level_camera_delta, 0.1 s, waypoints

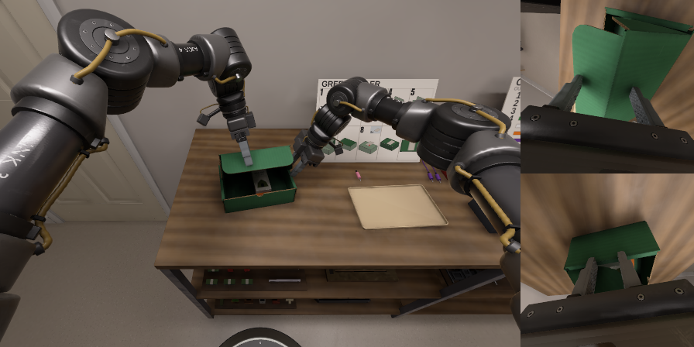R 106 543 503, -43 90 -3, 17 4 -99, 34. L -38 444 464, 23 92 -31, -12 34 93, 76. Base. Head 0 49. Camera 629, 0 75 66, 100 0 0

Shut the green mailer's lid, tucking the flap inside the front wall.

R500506500501500499501 L500515495518498504499 B500500500 E503500
